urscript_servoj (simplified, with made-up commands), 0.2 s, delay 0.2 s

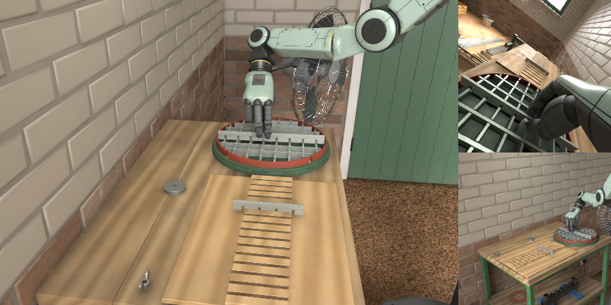R joints 48 36 49 37 -105 -114, 509 -304 52, 0 10 -99, 35 93 9, 0, tips 20 48 148, 31 65 150, 9 66 149, -13 51 67. Torso joints 793. Base. Camera 776 733 514, -14 -88 -44, -99 16 -1
servoj([0.8378, 0.6230, 0.8470, 0.6508, -1.8328, -1.9833])
rq_move(255)
set_thumb([0.020, 0.048, 0.148])
set_index([0.031, 0.065, 0.150])
set_middle([0.009, 0.066, 0.149])
set_ring([-0.013, 0.051, 0.067])
set_torso([0.793])
set_base([0.000, 0.000, 0.0000])

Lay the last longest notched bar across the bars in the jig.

servoj([0.8374, 0.6202, 0.8481, 0.6498, -1.8313, -1.9834])
set_thumb([0.023, 0.073, 0.137])
set_index([0.027, 0.050, 0.143])
set_middle([0.007, 0.054, 0.142])
set_ring([-0.013, 0.051, 0.068])
set_base([0.000, 0.000, -0.0001])
